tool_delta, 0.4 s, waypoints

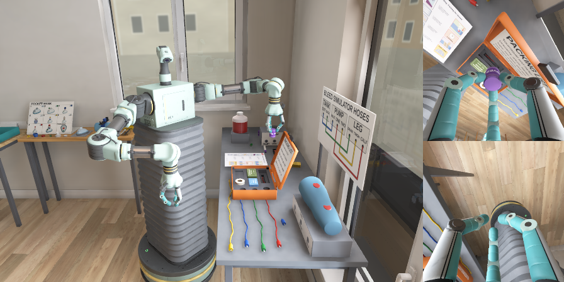R -190 689 1073, 0 100 0, -70 0 72, 21, tips 0 -18 147, 16 9 147, -16 10 147. L 326 510 1498, 0 100 0, 96 0 -27, 28, tips 0 21 147, 20 -13 146, -18 -11 146. Base. Camera 828, -1 35 93, 100 3 0

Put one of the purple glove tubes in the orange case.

R500499500500500500501t500500500i500500500m500500500 L500501501500500500485t500494498i492506497m505503498 B501500391
